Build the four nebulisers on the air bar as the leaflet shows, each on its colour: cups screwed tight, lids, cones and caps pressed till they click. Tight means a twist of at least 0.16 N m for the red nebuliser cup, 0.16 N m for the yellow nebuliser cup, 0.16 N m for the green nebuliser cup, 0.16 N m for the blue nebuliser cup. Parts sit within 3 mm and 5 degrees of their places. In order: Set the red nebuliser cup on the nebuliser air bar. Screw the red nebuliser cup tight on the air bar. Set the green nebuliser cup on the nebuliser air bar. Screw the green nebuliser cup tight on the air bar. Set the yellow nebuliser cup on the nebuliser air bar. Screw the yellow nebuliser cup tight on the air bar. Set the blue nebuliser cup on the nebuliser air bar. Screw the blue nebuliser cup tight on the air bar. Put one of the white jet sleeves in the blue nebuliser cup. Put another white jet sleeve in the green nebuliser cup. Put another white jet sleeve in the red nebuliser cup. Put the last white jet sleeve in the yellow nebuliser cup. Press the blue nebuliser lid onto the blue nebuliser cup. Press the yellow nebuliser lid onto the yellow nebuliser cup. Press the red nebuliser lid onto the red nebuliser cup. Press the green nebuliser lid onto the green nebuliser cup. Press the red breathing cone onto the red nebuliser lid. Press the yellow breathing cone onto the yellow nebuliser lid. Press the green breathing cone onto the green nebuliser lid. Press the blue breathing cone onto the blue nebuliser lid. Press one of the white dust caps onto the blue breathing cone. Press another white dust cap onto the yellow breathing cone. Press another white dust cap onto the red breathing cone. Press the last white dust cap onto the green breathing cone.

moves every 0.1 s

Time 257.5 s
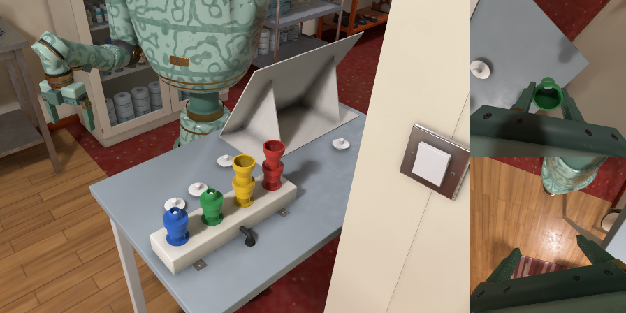C537 R387651490500600500594500466110e414622551 L616649477500600500593500463047e605538523

Re499499501 L460481478e500491493
L455482476e500493489
L452483475e500497486
L452484475e500500482
L453485475e500504479
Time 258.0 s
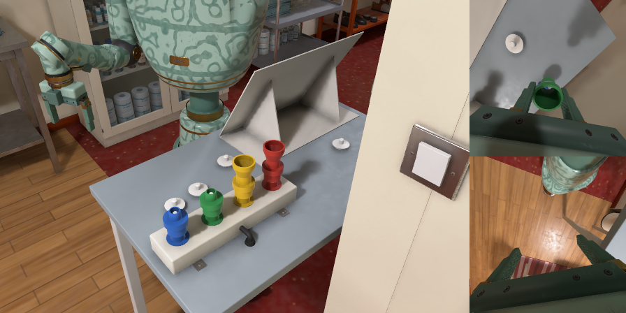C537 R387651490500600500594500466110e414622551 L593639464500600500593500463047e605535517

L453485475e500506477
L452485475e498508471
L453486475e497510469
L453486475e495513467
L453485475
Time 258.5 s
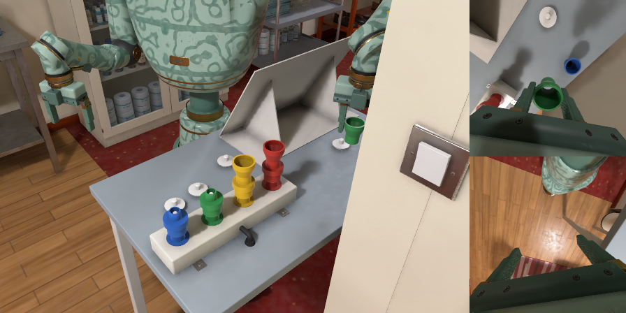C537 R387651490500600500594500466110e414622551 L567631450500600500593499463047e604540502

L453485476
L452485475
L453486475
L453485474
L453485475
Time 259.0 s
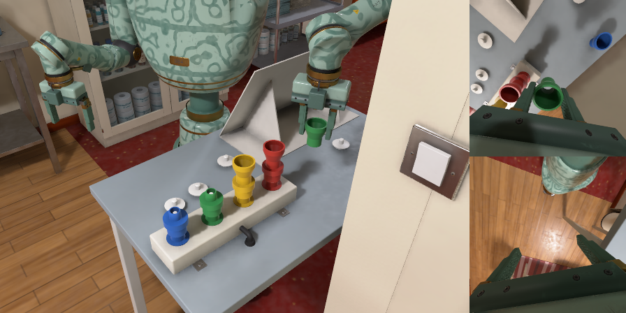C537 R387651490500600500594500466110e414622551 L542623436500600500593500463047e597547480

L453485475500500500500e471509457
L453485475e467506458
L453486475e465503461
L453487475e462501463
L453487474
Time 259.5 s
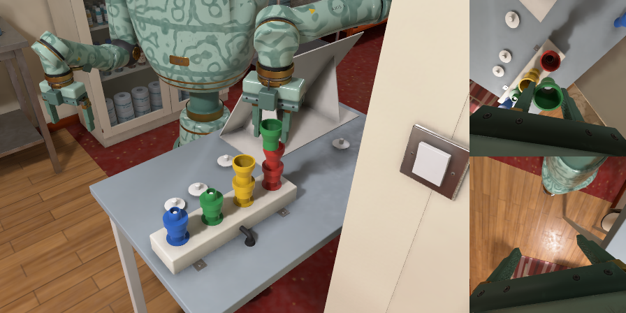C537 R387651490500600500594500466110e414622551 L516615422501600500593499463047e579550458

L452490474
L452495474
L455503476
L460511479
L472520485
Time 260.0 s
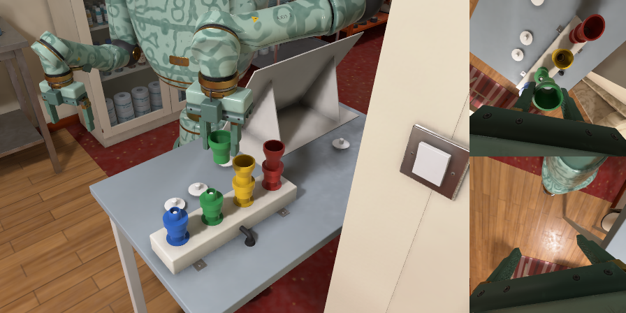C537 R387651490500600500594500466110e414622551 L491615409501600500593499463047e555552443

L485525491
L495522496
L500516500499500500500
L501510501
L501506500
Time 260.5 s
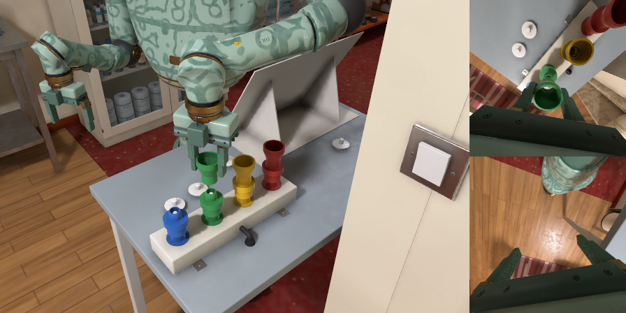C537 R387651490500600500594500466110e414622551 L487624406501600499593499463047e550558442

L501503500
hold
L500501501
hold
hold
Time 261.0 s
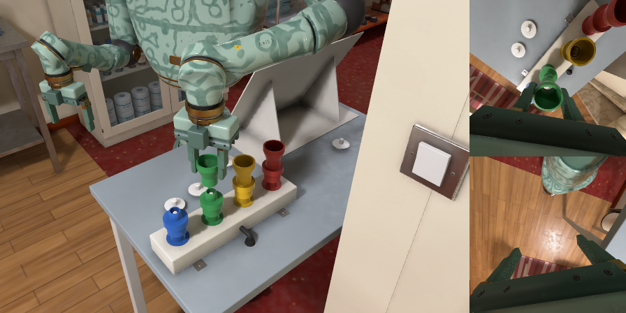C537 R387651490500600500594500466110e414622551 L487625406501600499593499463047e549558442

hold
L501505501
L502511501
L501514501
L500513501
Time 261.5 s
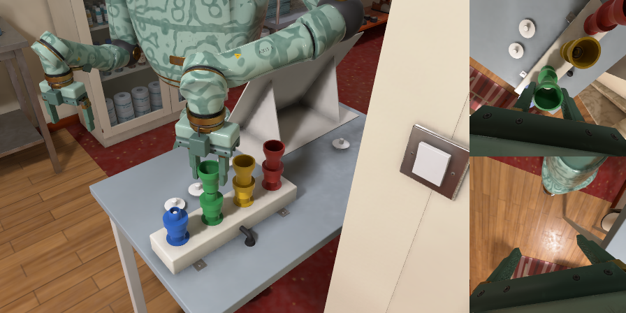C537 R387651490500600500594500466110e414622551 L487630407501600499593499463047e549560443

L500512501
L500511500
L500509500
L501509501
L500507501
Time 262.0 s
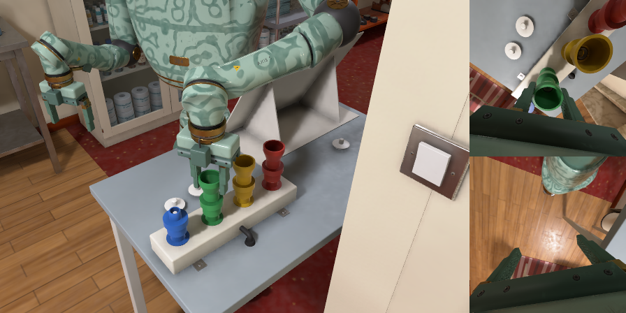C537 R387651490500600500594500466110e414622551 L487636407501600499593499463047e548563443

L500505500
L500505501
L500506501
hold
hold
L501504501
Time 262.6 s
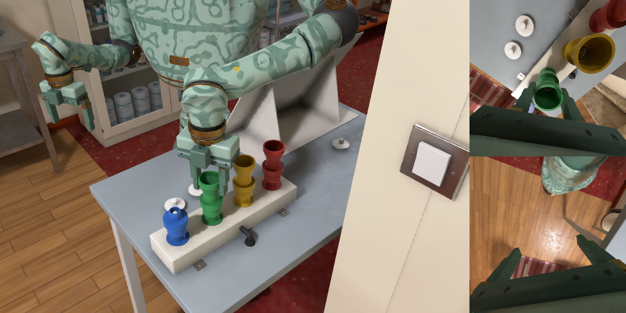C537 R387651490500600500594500466110e414622551 L487636407501600499593499463047e548564443

L501502500500500500523
hold
hold
hold
L500497501
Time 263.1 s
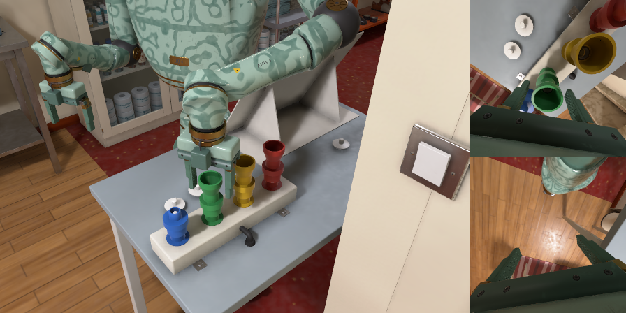C537 R387651490500600500594500466110e414622551 L487637407501600499593499463070e548564444

L500492501
L500484501
L503472502
L509464505
L524468512501500500500
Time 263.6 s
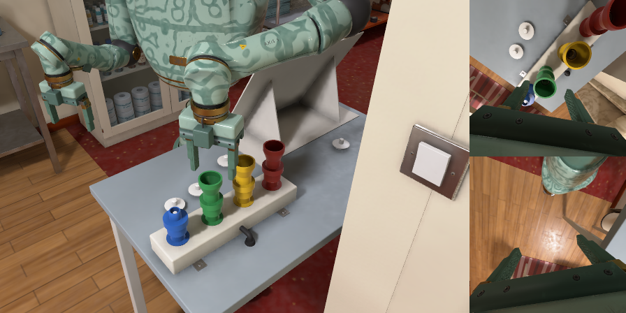C537 R387651490500600500594500466110e414622551 L490624408500600498593499463070e552558443

L540478519501500500497
L549490523
L550499523
L550504524
L550505524
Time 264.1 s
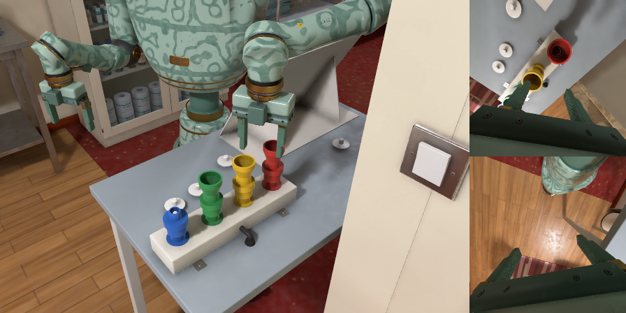C537 R387651490501600500594500466110e414622551 L516621420500600499593499463067e576554456

L551506524
L551507524
L551507524
L550506524
L549506524
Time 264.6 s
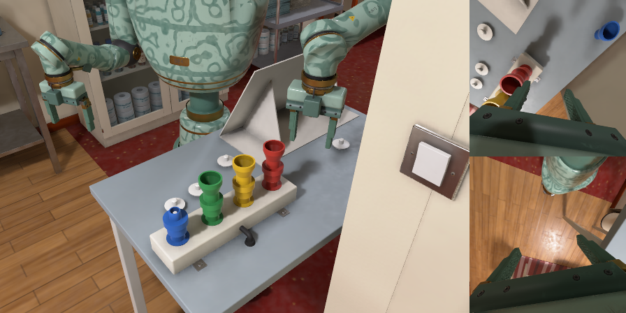C537 R387651490501600500594500466110e414622551 L544625433500600499593500463067e595549477

L550507523
L550507523
L549506523
L550507523e511485538
L550509523e508488536
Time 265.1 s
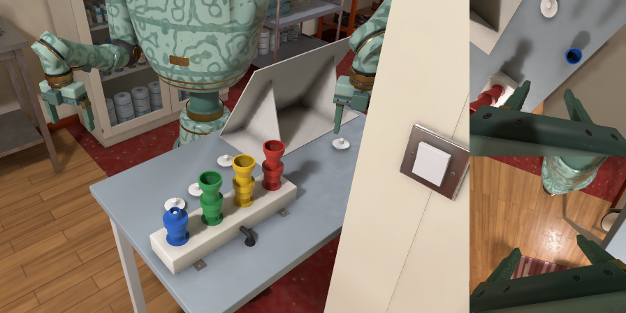C537 R387651490500600500594500466110e414622551 L571630446500600500593500463067e604540499

L547511522e505491530
L543514520
L533518515
L522520510
L512518505
